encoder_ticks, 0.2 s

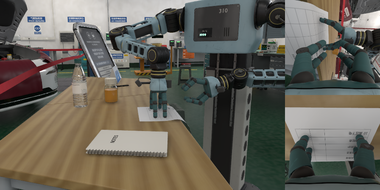R joints 68 45 -96 119 -115 79 35, 358 -127 14, 0 -1 -100, -74 -67 0, 112, tips 19 -66 131, 19 65 132, -19 67 131, -19 -66 131. L joints -20 40 -57 133 -48 -22 -127, 280 -39 79, 65 -72 -26, 17 -19 97, 30, tips 19 23 131, 19 -23 131, -19 -23 131, -19 23 131. Torso joints 650. Camera 1150 407 276, -77 -60 -20, -61 79 -1
2816,2557,955,3400,737,2952,2451,112,19,-66,131,19,65,132,-19,67,131,-19,-66,131,1816,2500,1403,3556,1497,1801,603,30,19,23,131,19,-23,131,-19,-23,131,-19,23,131,650

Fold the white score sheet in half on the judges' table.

2813,2556,953,3396,736,2948,2447,112,19,-66,131,19,65,131,-19,66,131,-19,-66,131,1818,2500,1402,3556,1499,1800,602,31,19,24,131,19,-23,131,-19,-23,131,-19,24,131,650
